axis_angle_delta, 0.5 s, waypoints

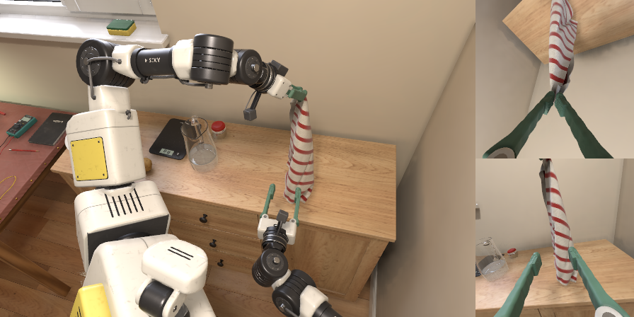R 542 244 209, 67 73 -13, 74 -67 0, 60. L 660 353 451, 71 9 -70, -13 99 0, 2. Camera 238 -212 1038, 23 60 -77, 87 -47 -11

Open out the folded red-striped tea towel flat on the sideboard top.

right position: 0.0 0.0 0.0
left position: 0.0 0.0 2.2; rotation: 0.73 -0.15 -0.67 11.0; gripper: 0.1
